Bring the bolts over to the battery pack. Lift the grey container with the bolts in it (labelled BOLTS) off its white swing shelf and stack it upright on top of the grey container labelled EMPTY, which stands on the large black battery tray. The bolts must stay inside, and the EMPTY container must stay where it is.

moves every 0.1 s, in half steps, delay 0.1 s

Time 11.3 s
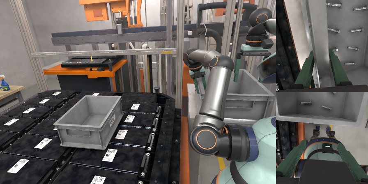C524 R608567414500600501597500475080e664541385 L589607480528596492593471477029e579549414

hold
hold
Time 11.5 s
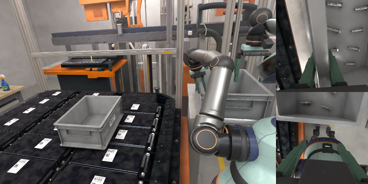C524 R608567414500600501597501475080e664541385 L589607480526596493594473477023e580549414

L502496500
L502490500499500494500
L504476499499500492500
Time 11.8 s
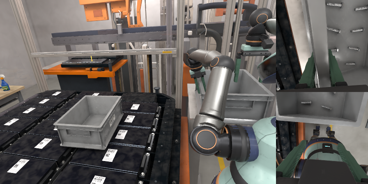C524 R608567414500600501597501475080e664541385 L589607480526596493594473477023e580549414

L504460501498500488500
L507450503e484502515
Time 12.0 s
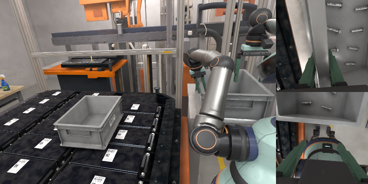C524 R608567415500600501597501475080e664541385 L589606481525597493594474477023e580549414

L505450507e485508521
L504452509e483506519
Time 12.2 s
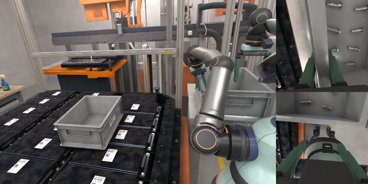C524 R608567414499600501597501475080e664541385 L589602481526596492594473477023e580550415

L503464508e480502514
L502476502e481498507
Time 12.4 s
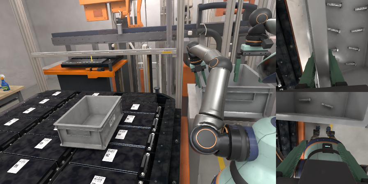C524 R608567414500600501597501475080e664541385 L589598483526596492594473477023e579551416

Le485498505
hold
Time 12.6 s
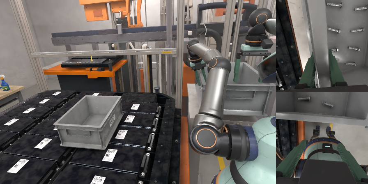C524 R608567415500600501597501475080e664541385 L589596483526596493594473477023e579551417

hold
L504492497495500485500
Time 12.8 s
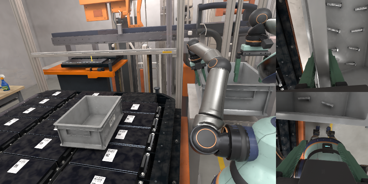C524 R608567414500600501597500475080e664541385 L589596483526596493594473477023e579552417

L504492497494500481500
L497490496496498480500
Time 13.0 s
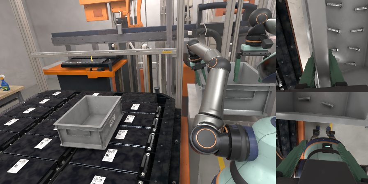C524 R608567415500600501597500475080e664541385 L590596483527596492593472477023e578552417

L493490495497496484500
L487490494498490486500
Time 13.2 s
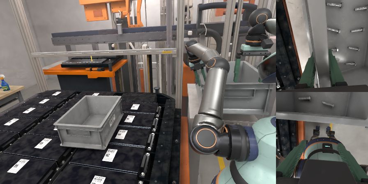C524 R608567415500600501597500475080e664541385 L589596483530595492592469478023e577551417

L479490494498486488500
L468490493498480488500
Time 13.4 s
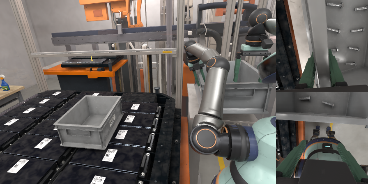C524 R608567414500600501597500475080e664541385 L588596483531595493593468481023e577551417

L460492493496474487500
L452492492498468486500
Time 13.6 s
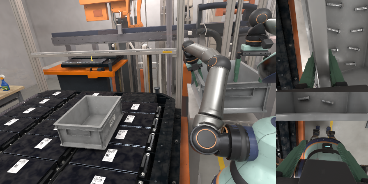C524 R608567415500600501597500475080e664541385 L584596483531595495594469488023e577549415

L444490494500464488500
L442490492500464490500e492482479
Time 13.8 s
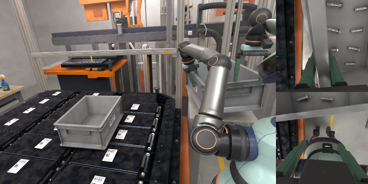C524 R608567415500600501597500475080e664541385 L579596482533595499595467500023e577548414

L439492491498464490500e491484481
L439492491500464488500e487484482
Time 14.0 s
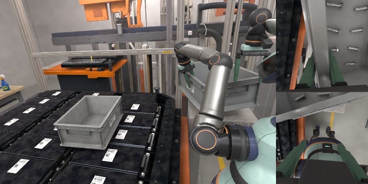C524 R608567415500600501597500475080e664541385 L572596481532595504594468513023e577546412

L440492493500464488500e484484480
L438490493502464489500e486484478
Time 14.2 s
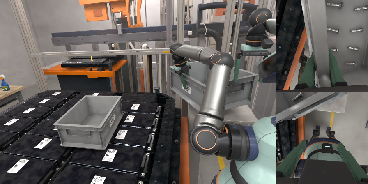C524 R608567415500600501597500475080e664541385 L565597480531595507591468527023e577545411

L438490493502464489500e488486478
L440490493504464489500e488486480
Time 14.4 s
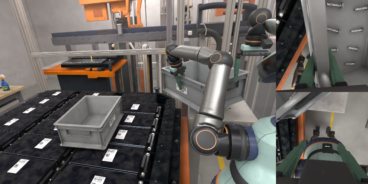C524 R608567415500600501597500475080e664541385 L558597480529595512586469540023e576544410

L438490493504464491500e488486480
L437490491504464491500e491488481
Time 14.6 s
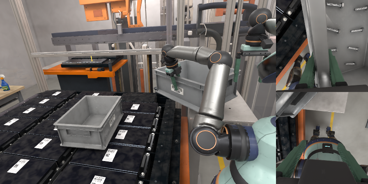C524 R608567415500600501597500475080e664541385 L552597479527595515579469553023e575544410

L437490491506464491500e491490483
L438490493506464491500e491490483
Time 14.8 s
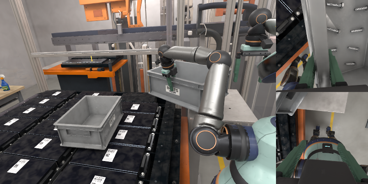C524 R608567415500600501597500475080e664541385 L544597478524595518571470564023e574543410

L438490493507464493500e489490486
L436490493511464494500e490490488
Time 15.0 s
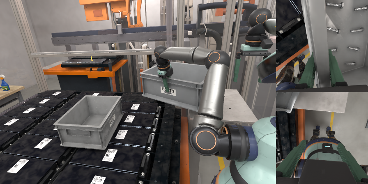C524 R608567415500600501597500475080e664541385 L538597477521595521561470573023e573543410

L438490493511466496500e492492489
L437490491509464494500e490492492
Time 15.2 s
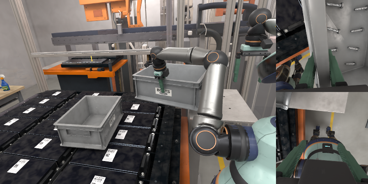C524 R608567415500600501597500475080e664541385 L530598476517595524550470582023e572543411

L437490491509464494500e489494494
L434490494511464496500e491494494
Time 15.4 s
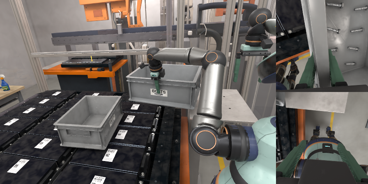C524 R608567415500600501597500475080e664541385 L523598475513596526538471588023e570543412

L436488493512464498500e493496493
L436488493510462498500e493498495
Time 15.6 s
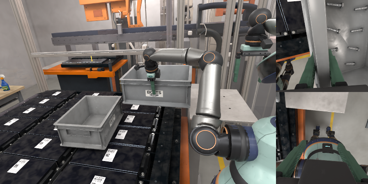C524 R608567415500600501597500475080e664541385 L516598474509596528525471592023e568544413

L438488493510464498500e491498497
L435488491510464500500e491498497
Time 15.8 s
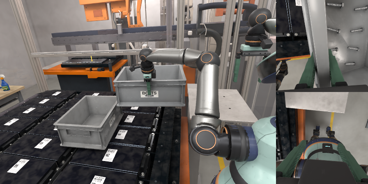C524 R608567415500600501597500475080e664541385 L509598473504596528510472595023e566545415

L435488491510466500500e491500497
L433488490511464502500e490502500
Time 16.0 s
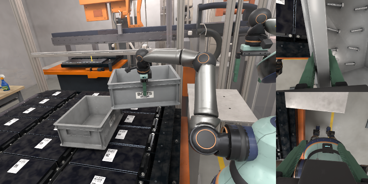C524 R607567415500600501597500475080e664541385 L502598472500596528496472596023e563545417

L435486491511464502500e492502499
L435486491511464504500e494504501
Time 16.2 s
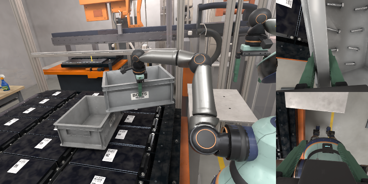C524 R607567415500600501597500475080e664541385 L494598471496596526482473595023e559547419

L435488491511464504500e491506504
L435490491509464504500e491508504
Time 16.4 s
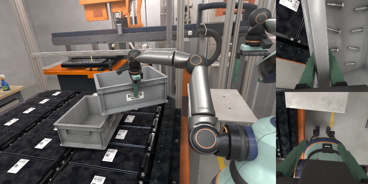C524 R607567415500600501597500475080e664541385 L487598470491596525469474591023e556548421

L433490492509464504500e487510504
L433488492509466506500e487512504
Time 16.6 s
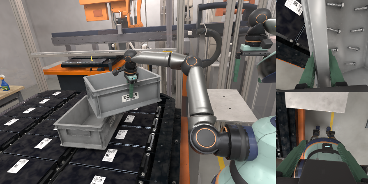C524 R607567415500600501597500475080e664541385 L480598469488597523456474586023e552550423

L433488492508466509500e487512504
L435486491508464509500e487514504
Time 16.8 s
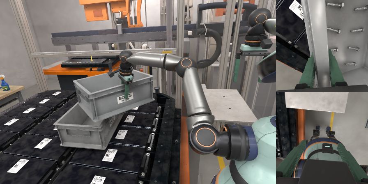C524 R607567415500600501597500475080e664541385 L473599467485597520444475579023e547552425

L437486491508464509500e484516503
L436486493506466509500e482516503
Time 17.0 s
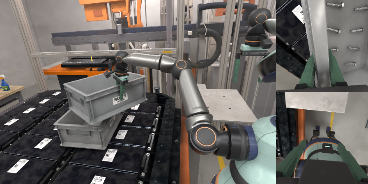C524 R607567415500600501597500475080e665541385 L466599466481597516433475570023e542554427

Re495508497 L436486493506466509500e478520502
L435488491506464509500e476518502
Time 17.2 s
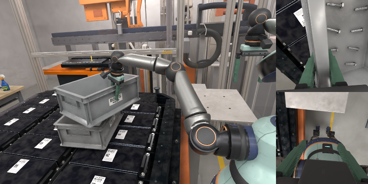C524 R607567415500600501597500475080e665541385 L459599465479597513424476560023e536556427

L437488491504466511500e478516500
L440484493502468512500e473518499
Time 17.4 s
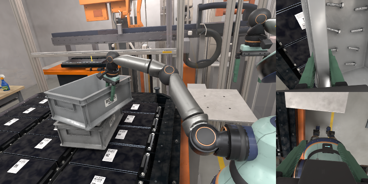C524 R607568415500600501597500475080e665541385 L452599463478597509416476548023e529559427

L446484495504472511500e477518496
L455486498504478509500e483514495
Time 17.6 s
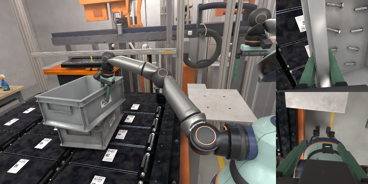C524 R607567414500600501597500475080e665541385 L446599461476597504410476536023e521562426

L463488498502482510500e491510496
L474492503502488510500e509506504
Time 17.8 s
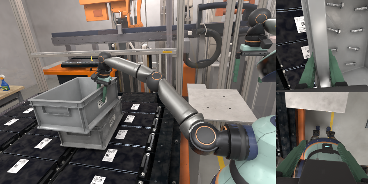C524 R607567415500600501597500475080e665541385 L441600460475597502407475527023e515565424

L483498505502494510500e527502513
L489496506e536498518
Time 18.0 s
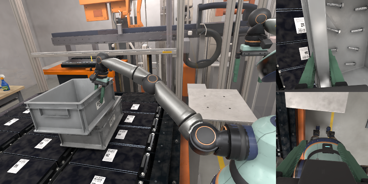C524 R607567414500600501597500475080e665541385 L439601460475597501406475522023e511566422

L493490505e538496518
L495484505501500516500e537496516
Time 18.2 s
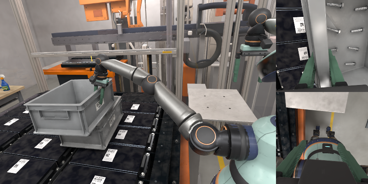C524 R607567415500600501597500475080e665541385 L438602460475597501406475522023e511567423

L495484505502498520500e538494518
L497484505502500522500e533492516
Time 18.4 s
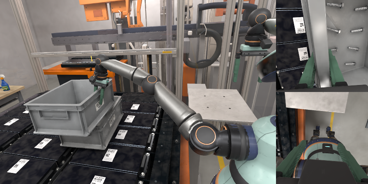C524 R607567415500600501597500475080e665541385 L438602460474597501406474522023e512567423

Re498500498 L497484505e524492510
Re505490503 L497484505503500516500e517490513
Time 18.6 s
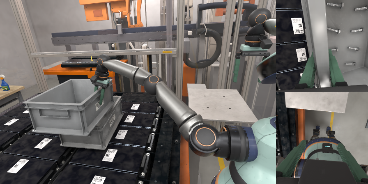C524 R607568415500600501597500475080e664542385 L438602460470595500407471521023e514567423

L496484503505500515500e517488515
Re505494503 L496486503503500518500e516494511
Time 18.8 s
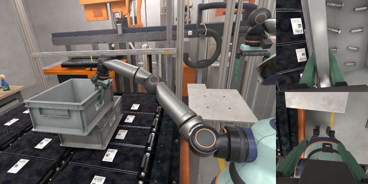C524 R607567414500600501597500475080e664542385 L438602460470595500407471522023e514567423

Re508494509 Le513494514
Re512488512 Le513490514
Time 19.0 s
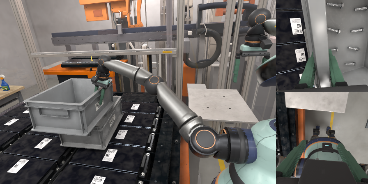C524 R607568414500600501597500475080e662543383 L438602460469595500407469521023e514568423

Re498490488
R504500497 L498486502505500515500
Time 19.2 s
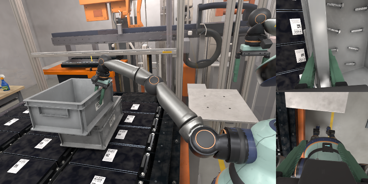C524 R607567414500600501597500475080e662543383 L437602460468595500407469522023e514567423

hold
L497488507
